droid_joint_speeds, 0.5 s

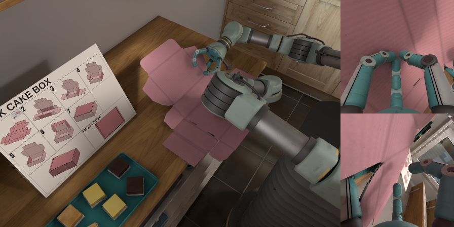R joints 62 28 -53 53 -78 81 61, 647 -98 923, 12 93 -34, -23 36 91, 44, tips 0 -30 133, 26 15 133, -26 15 133. L joints 100 2 -119 113 -157 98 99, 506 -18 880, 64 7 -77, 76 9 64, 6, tips 0 13 146, 7 -7 146, -7 -7 146. Torso joints 328. Base. Camera 246 633 1686, 37 -50 -78, -80 -61 1

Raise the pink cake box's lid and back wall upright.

[-0.01, 0.01, 0.00, 0.02, 0.00, -0.01, 0.00, 0.70, 0.000, 0.000, 0.000, 0.000, 0.000, 0.000, 0.000, 0.000, 0.000, 0.00, 0.00, 0.00, -0.01, 0.00, 0.00, -0.01, 0.82, 0.000, 0.000, 0.000, 0.007, 0.002, 0.001, -0.008, 0.001, 0.001, 0.000, 0.000, 0.000, 0.000]
